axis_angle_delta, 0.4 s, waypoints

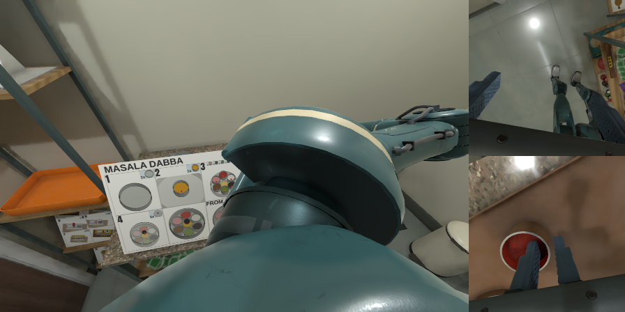R -49 -674 887, 1 -1 -100, -47 88 -1, 19. L 439 330 1263, 0 0 -100, 0 -100 0, 110. Base. Head -66 43. Camera 63 -76 1440, 30 -67 -68, -91 -41 0

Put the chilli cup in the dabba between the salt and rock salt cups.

right position: 0.1 0.0 0.0; rotation: 0.90 0.44 -0.06 0.5; gripper: 0.0
left position: 0.0 0.0 0.1
base: 0.0 0.0 0.0
head: 0.2 0.0
